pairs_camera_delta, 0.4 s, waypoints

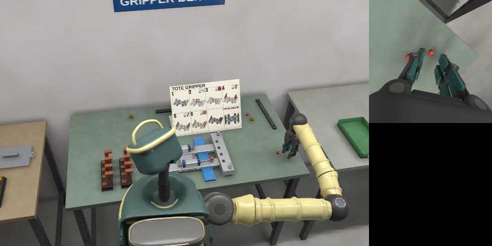R 582 161 2057, -1 73 68, 50 59 -63, 34. Base. Camera 1568, 2 -73 -68

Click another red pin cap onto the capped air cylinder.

position x=-3 y=+30 z=+23 rotation rx=+0.0 ry=+0.0 rz=+0.0 | base forward=+0 left=+0 turn_left=+0.0
